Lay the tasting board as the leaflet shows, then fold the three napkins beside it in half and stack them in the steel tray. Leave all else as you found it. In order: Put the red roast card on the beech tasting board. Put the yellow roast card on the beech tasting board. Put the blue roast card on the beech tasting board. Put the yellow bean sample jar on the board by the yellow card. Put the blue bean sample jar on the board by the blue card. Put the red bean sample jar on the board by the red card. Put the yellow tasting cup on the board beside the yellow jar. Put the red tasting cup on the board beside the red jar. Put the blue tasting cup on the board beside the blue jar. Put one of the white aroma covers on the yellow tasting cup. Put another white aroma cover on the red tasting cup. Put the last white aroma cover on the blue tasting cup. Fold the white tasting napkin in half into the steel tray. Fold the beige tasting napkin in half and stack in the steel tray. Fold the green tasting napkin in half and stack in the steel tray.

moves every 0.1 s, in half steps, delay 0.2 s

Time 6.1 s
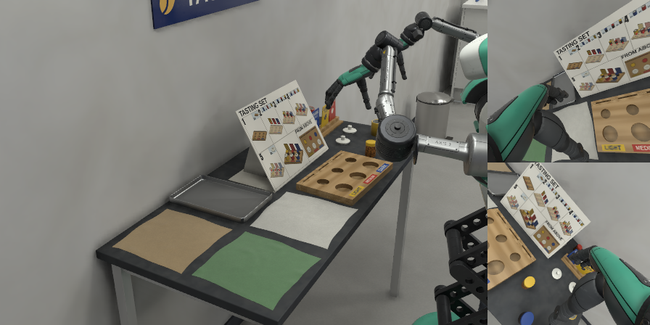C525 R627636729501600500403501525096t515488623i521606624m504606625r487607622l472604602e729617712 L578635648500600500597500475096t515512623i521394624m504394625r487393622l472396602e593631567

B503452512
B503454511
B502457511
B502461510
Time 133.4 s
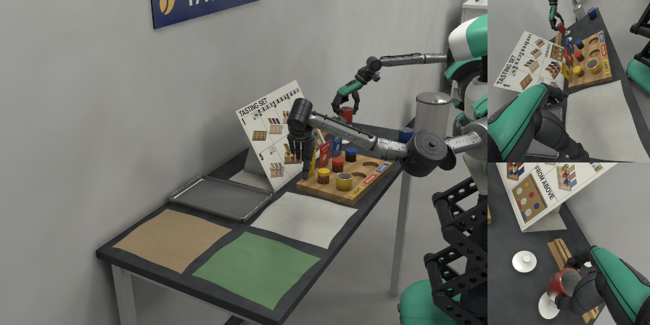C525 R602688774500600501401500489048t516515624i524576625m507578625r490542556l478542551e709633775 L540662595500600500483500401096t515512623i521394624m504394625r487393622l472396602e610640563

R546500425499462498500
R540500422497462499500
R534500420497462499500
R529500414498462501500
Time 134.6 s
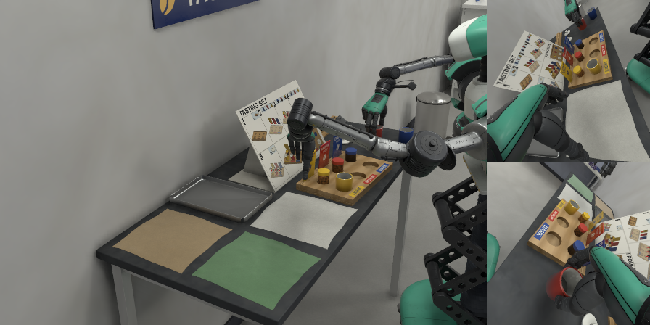C525 R620688721499600501438500421048t516515624i524576625m506578625r490542556l478542551e711633774 L540662595500600500483500401096t515512623i521394624m504394625r487393622l472396602e610640562

R477502410
R466502412e404524499
R461500410498500501500
R457502412
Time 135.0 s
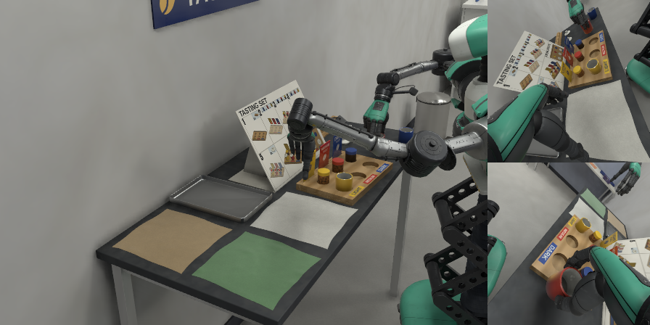C525 R617689702500600501448501415048t516515624i524576625m506578625r490542556l478542551e695638776 L540662595500600500483500401096t515512623i521394624m504394625r487393622l472396602e610640562

R457504412t500520496r500501500
R454504418
R452502424e409514462
R451500433e419506459
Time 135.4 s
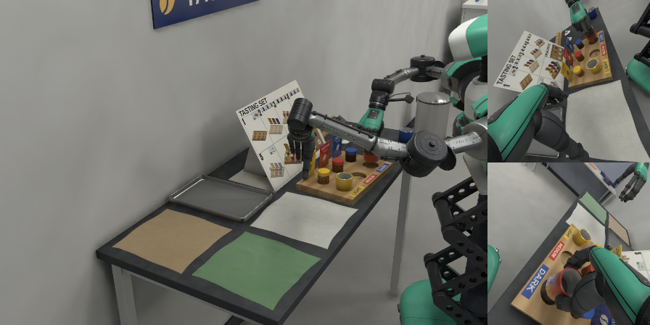C525 R608689684500600501448501414048t516515624i524576625m506578625r490543556l478542551e673643773 L540662595500600500483500401096t515512623i521394624m504394625r487393622l472396602e610640562

R454500443
R458502456
R464502467
R474506477
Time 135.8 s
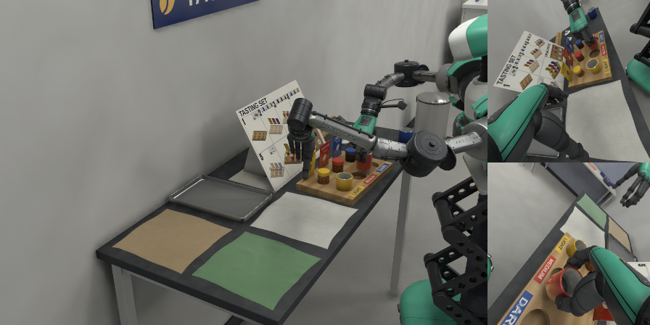C525 R598690670500600501448501414048t515515624i524576625m506578625r490543556l478542551e655645764 L540662595500600500483500401096t515512623i521394624m504394625r487393622l472396602e610640563

R483512486
R493516495
R500514500
hold
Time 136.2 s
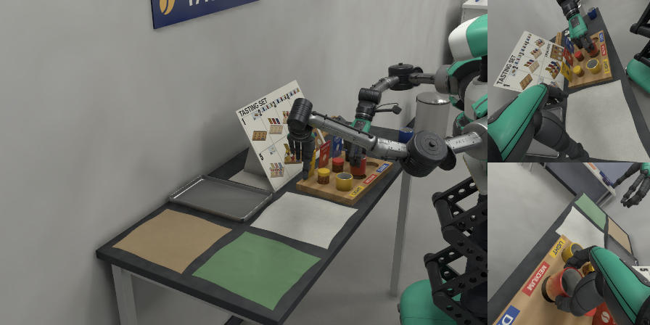C525 R593692666500600501448501415048t515515624i524576625m506578625r490543556l478542551e649647759 L540662595500600500483500401096t515512623i521394624m504394625r487393622l472396602e610640563

hold
R500498500
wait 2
R502500499
R503502501501500502500
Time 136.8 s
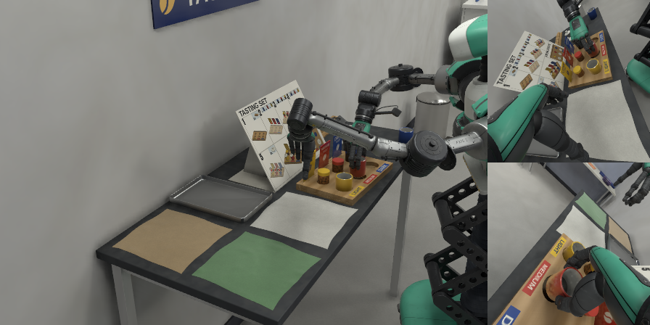C525 R593694666499600501448500415048t515515624i524576625m506578625r490543556l478542551e649648759 L540662595500600500483500401096t515512623i521394624m504394625r487393622l472396602e610640563

R504504500502500504500
R504504500502500504500
R504504500
R503504501
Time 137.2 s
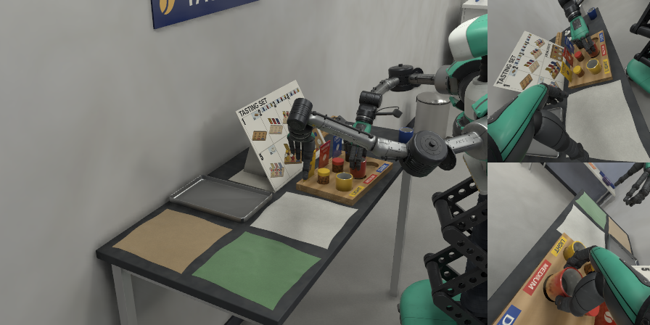C525 R593694666498600501448500415048t515515624i524576625m506578625r490543556l478542551e649648759 L540662595500600500483500401096t515512623i521394624m504394625r487393622l472396602e610640563

R502504499
R502506499
R503508501t502520497i498491498
R501508502
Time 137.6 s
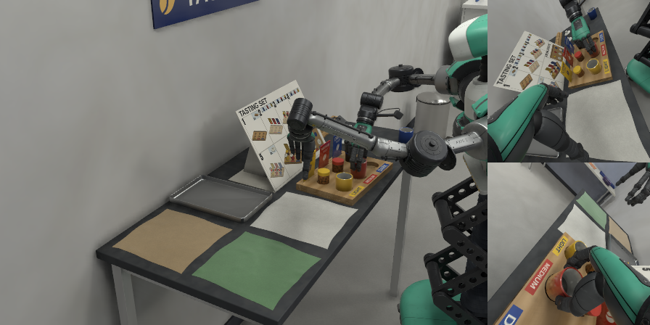C525 R594695666498600502448500415048t515515624i524576625m506578625r490543556l478542551e650648759 L540662595500600500483500401096t515512623i521394624m504394625r487393622l472396602e610640563

R501506502
R501506502
R501508502
R501508502
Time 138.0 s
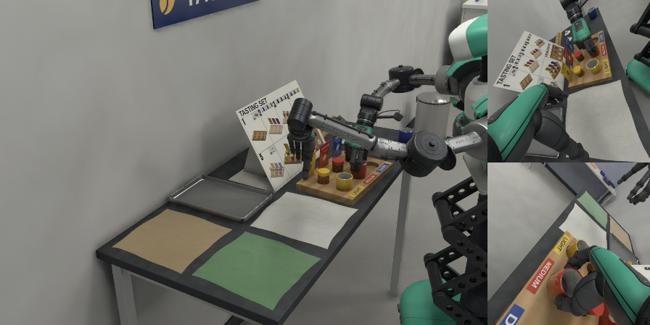C525 R594697666498600502448500415048t516514624i523576625m506578625r490543556l478542551e650649760 L540662595500600500483500401096t515512623i521394624m504394625r487393622l472396602e610640563

R500508500
R500506500
R502506499
R502504499
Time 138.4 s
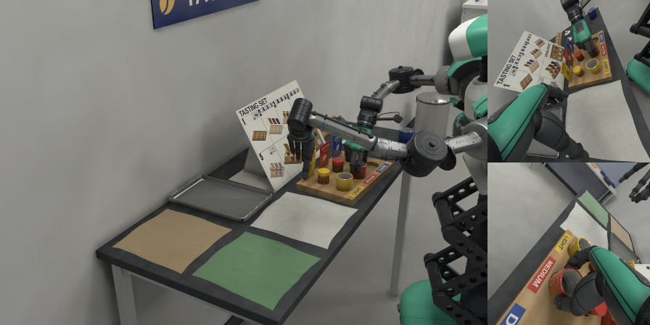C525 R594699666498600502448500415048t516514624i523576625m506578625r490543556l478542551e650650760 L540662595500600500483500401096t515512623i521394624m504394625r487393622l472396602e610640562

R502504499t500521497i499491499
R502506499
R500498500
hold
R500500500
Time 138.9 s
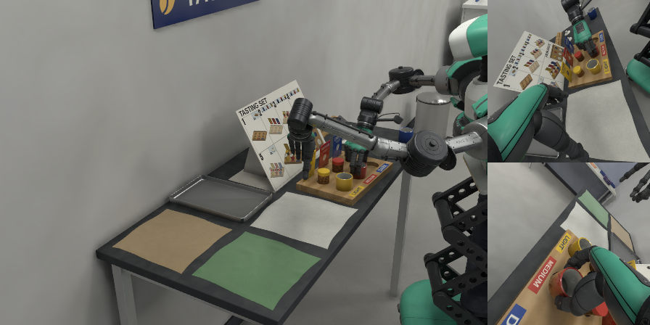C525 R594700666497600502448500415048t516514624i523576625m506578625r490543556l478542551e650650759 L540662595500600500483500401096t515512623i521394624m504394625r487393622l472396602e610640563

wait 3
Rt500516498i499493499m500491498
Rt500505500i500498500m500497500
Rt500499500i500501500m500501500
Rt500499500i500501500m500501500
Rt500499500i500502500m500502500
Rt500498500i500503500m500502500
Rt500495500i500507500m500506500r500499501l500499501
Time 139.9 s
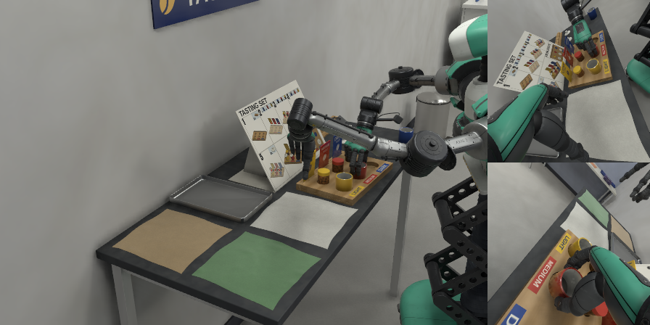C525 R594699666498600502448500415052t516512625i523578625m506580625r490543556l478542551e650650759 L540662595500600500483500401096t515512623i521394624m504394625r487393622l472396602e610640563

Rt500490500i500512500m500510500r500500503l500500503
Ri500511500m500510500r500499504l501498505
Rm500506500r500497505l500499503
Rr500498506l501498504
Rl501499504
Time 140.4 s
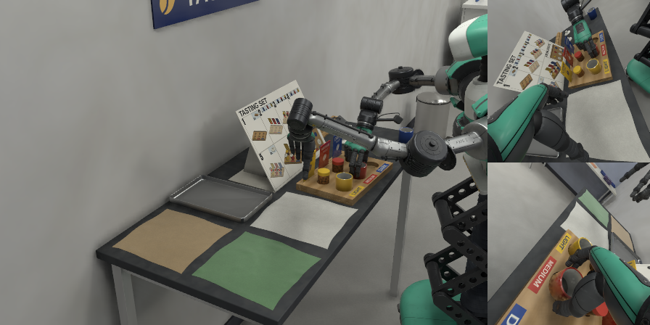C525 R594699666498600502448500415070t516504625i523589625m506589626r490542559l478541554e650650759 L540662595500600500483500401096t515512623i521394624m504394625r487393622l472396602e610640563

Rr500501503l501499503
Rr500500502l500500502
Rt500501500l500500501
hold
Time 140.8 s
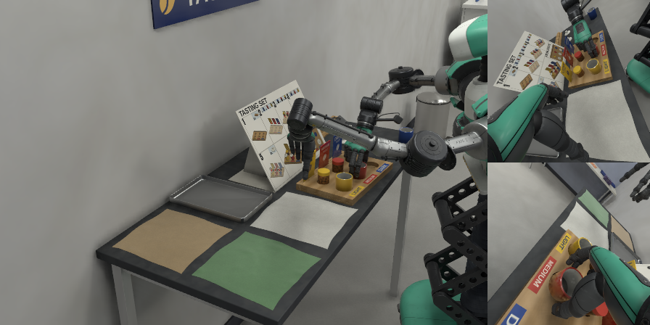C525 R594699666498600502448500415075t515502625i523591625m506591625r490541565l479539559e650650759 L540662595500600500483500401096t515512623i521394624m504394625r487393622l472396602e610640563

hold
R502494499
R503486501
R503474501
R503464501
R501456502
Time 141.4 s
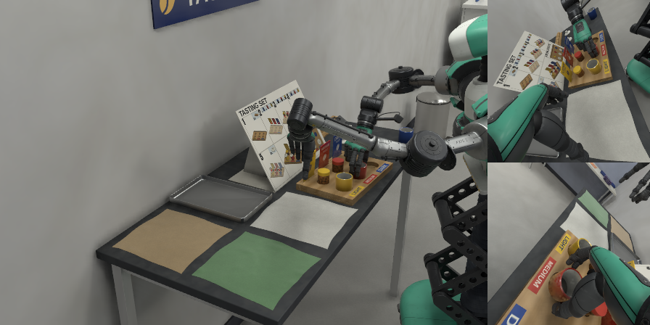C525 R594698666498600502448500415074t516502625i523591625m506591625r490540566l478539560e650650760 L540662595500600500483500401096t515512623i521394624m504394625r487393622l472396602e610640563

R505454509
R518466529500496500500
R535480547500494500500
R548490560499490498500
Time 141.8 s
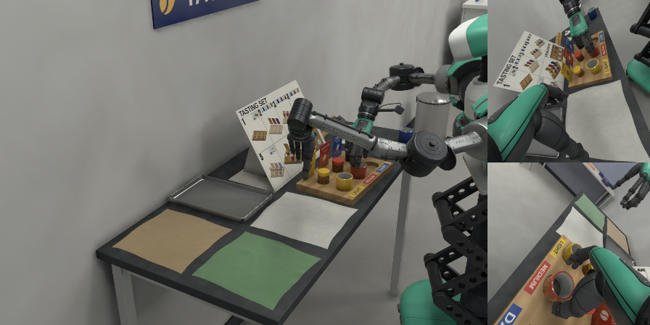C525 R595690667497600502448500415074t516502625i523591625m506591625r490540566l478539560e650647760 L540662595500600500483500401096t515512623i521394624m504394625r487393622l472396602e610640563

R555494568499490498500
R555498573501490497500
R554498575501490497500
R554500575501488497500
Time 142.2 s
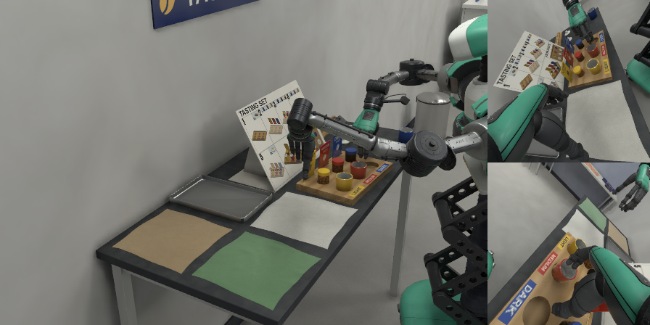C525 R603687679497600501453500412074t516502625i523591625m506591625r490540566l478539560e664645769 L540662595500600500483500401096t515512623i521394624m504394625r487393622l472396602e610640563

R555500577499488498500
R555500577498488496500
R556498579500490496500
R555498577501492497500
